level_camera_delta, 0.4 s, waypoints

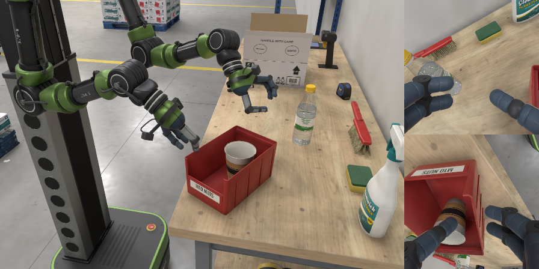R -40 485 733, 40 89 21, -69 14 71, 34, tips 0 -26 145, 12 25 147, -12 25 146. L 205 445 894, 79 60 -14, -48 45 -76, 39, tips 0 28 130, 12 -28 131, -12 -28 131. Camera 642, 0 53 85, 100 1 0

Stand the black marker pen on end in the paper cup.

R457447468500500500510t500495500i500505500m500505500 L548458624547523459490t500495498i500504498m500504498
